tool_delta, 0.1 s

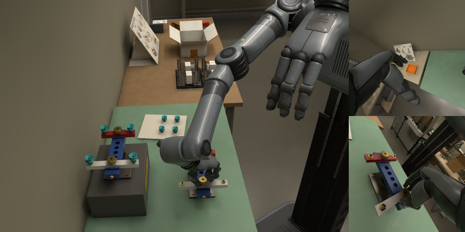R 61 765 718, 2 100 -1, 83 -2 56, 31, tips 17 23 124, 26 70 125, 6 70 124, -13 40 66. L 193 287 469, 0 100 0, 65 0 76, 96, tips 17 13 122, 29 -106 123, 6 -107 125, -18 -107 121. Base. Camera 875, -2 58 82, 100 4 0

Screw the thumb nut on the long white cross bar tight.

R501500499500501498501t500500500i500500500m500500500r500501499 L502501500 B500500500
